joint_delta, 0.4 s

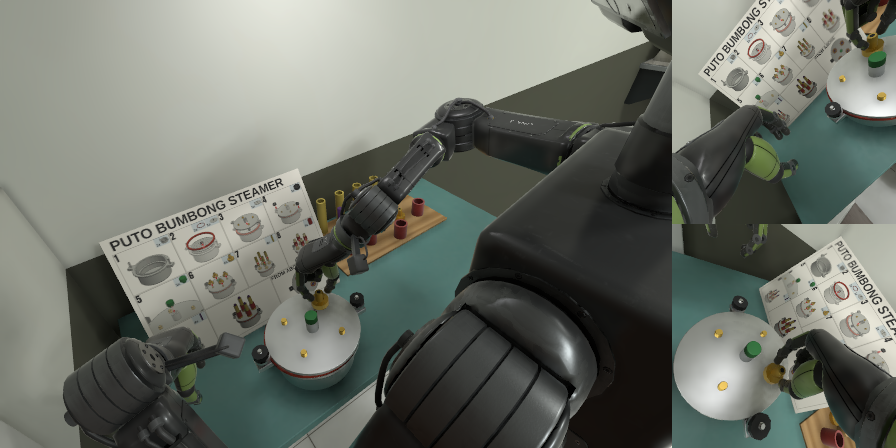R joints 85 11 -100 111 46 -65 69, 389 108 945, 0 0 -100, 74 67 0, 6, tips 4 32 124, 27 62 125, 7 44 69, -10 42 62, -21 40 56. L joints 8 25 33 126 49 -111 -22, 369 369 972, 0 0 -100, -93 36 0, 41, tips 15 -19 124, 23 -75 125, 6 -75 125, -10 -40 66, -22 -39 60. Torso joints 460. Base. Camera 11 356 1470, 61 -49 -62, -66 -75 -6

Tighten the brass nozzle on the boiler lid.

R500500500500500500500494t506510500i497490499m500500499r500500500l501500499 L500500500500500500500501t500500500i500501500m500500500r500500500l500500500 B500500500
